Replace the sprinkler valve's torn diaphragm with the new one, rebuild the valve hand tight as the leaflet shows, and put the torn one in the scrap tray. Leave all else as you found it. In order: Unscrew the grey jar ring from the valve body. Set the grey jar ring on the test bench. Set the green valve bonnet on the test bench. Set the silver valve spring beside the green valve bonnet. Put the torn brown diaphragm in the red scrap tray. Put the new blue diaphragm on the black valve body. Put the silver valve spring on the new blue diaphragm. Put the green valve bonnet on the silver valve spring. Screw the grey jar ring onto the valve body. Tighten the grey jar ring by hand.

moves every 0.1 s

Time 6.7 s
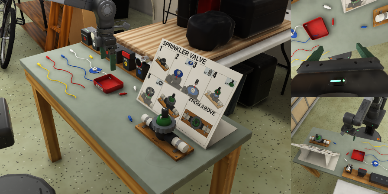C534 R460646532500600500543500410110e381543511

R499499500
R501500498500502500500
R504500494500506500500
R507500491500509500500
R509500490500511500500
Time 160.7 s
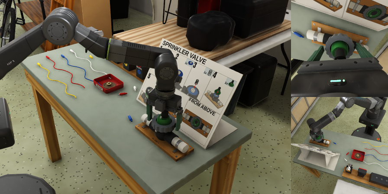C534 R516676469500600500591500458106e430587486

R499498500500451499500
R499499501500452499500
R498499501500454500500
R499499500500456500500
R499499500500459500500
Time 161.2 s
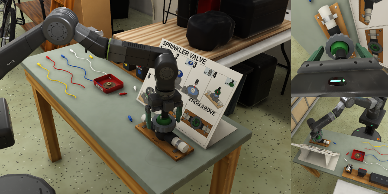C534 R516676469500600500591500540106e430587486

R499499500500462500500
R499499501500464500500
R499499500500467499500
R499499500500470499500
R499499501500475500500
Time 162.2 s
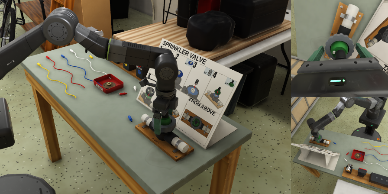C534 R516676469500600500543500590106e430588486

R499499501500500500460
R498498501500501500460
R498498501500500500490
R498498501500500500490
R498498500500500500490
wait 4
R498498501500508500500
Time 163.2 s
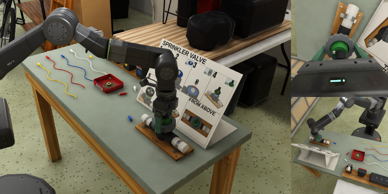C534 R516676469500600500544500590089e430588486

R498498501500516500500
R498498500500521500500
R498498500500523500500
R498498500500525500500
R498498501500527500500
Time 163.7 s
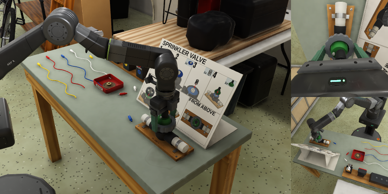C534 R516677469500600500570500572089e430587486

R498498501500529500500
R498498501500531500500
R498498501500532500500
R498498501500533500500
R498498501500535500500
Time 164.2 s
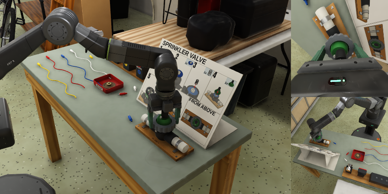C534 R516677469500600500598500519089e430587486

R498498501500536500500
R498499501500537500500
R498499501500538500500
R498499501500539500500
R498498501500540500500
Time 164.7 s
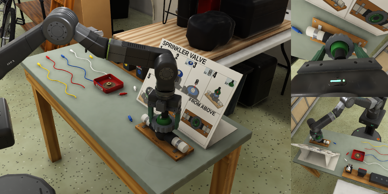C534 R516677469500600500588500453089e430587486

R498498501500541500500
R498498501500542500500
R498498501500542500500
R498498501500542500500
R498499501501543500500
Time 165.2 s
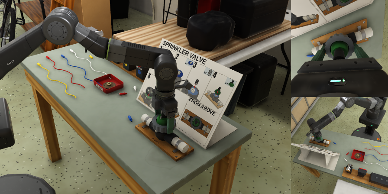C534 R516677469500600500532500405089e430587486

R498499500501543500500
R498499500501543500500
R498499501501543500500
R498499500501542500500
R498499500501542500500
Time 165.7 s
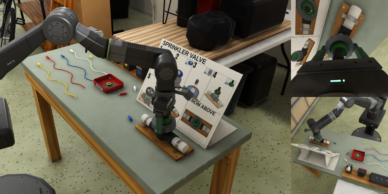C534 R516677469500600500456500410089e430587486

R498499500501542500500
R498499500501542500500
R498499500501542500500
R498498500501541500500
R498498500501540500500
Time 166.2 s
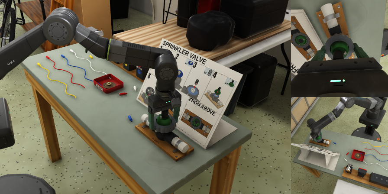C534 R516677469500600500406500465089e430588486

R498498500500539500500
R498498500500538500500
R498499500500537500500
R498499500500535500500
R498499500500534500500
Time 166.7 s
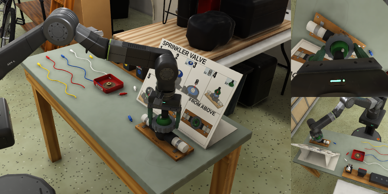C534 R516677469500600500405500531089e430588486

R498499500500533500500
R498499500500532500500
R498499500500530500500
R498499500500528500500
R498499500500526500500
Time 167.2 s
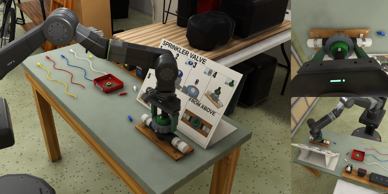C534 R516677469500600500436500577089e430588486

R498499500500525500500
R498499500500523500500
R498499500500519500500
R498499500500512500500
hold
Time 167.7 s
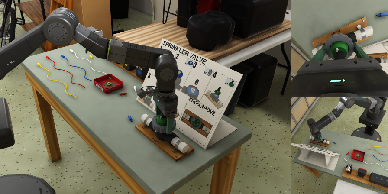C534 R516677469500600500467500594089e430588486

hold
R498499500500500500517
hold
hold
hold
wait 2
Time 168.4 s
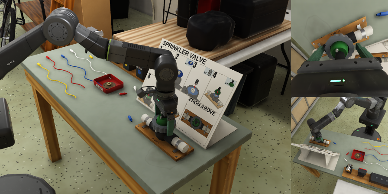C534 R516677469500600500467500595106e430588486

hold
hold
R499499501500498500500
R498498501500490500500
R498498500500480500500
R499498500500473499500
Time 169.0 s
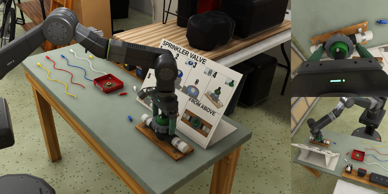C534 R516677469500600500449500586106e430588486

R499499500500469499500
R499499501500465500500
R499499501500463500500
R499499501500460500500
R498499500500458500500
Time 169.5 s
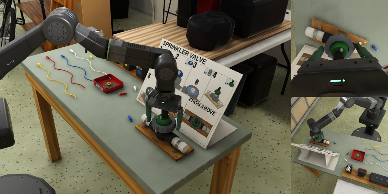C534 R516677469500600500406500535106e430588486

R498499500500455500500
R499499500500453500500
R499499500500452499500
R499499501500450499500
R499498501500449500500
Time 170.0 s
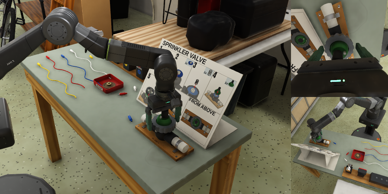C534 R516677469500600501414501449106e430587486

R499499500500448500500
R499499500500447500500
R498499500500446500500
R499499501500446500500
R499499501500446499500
